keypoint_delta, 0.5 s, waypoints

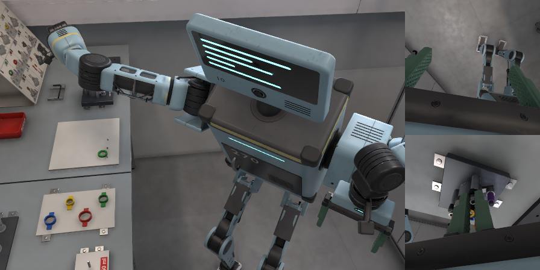R -451 859 1284, 21 98 4, -63 11 77, 9. L 340 707 484, 0 100 0, -85 0 53, 110. Base. Camera 951, 2 66 75, 100 -3 0

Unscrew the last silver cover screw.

R500503501510498488491501512 L500500500 B500500500
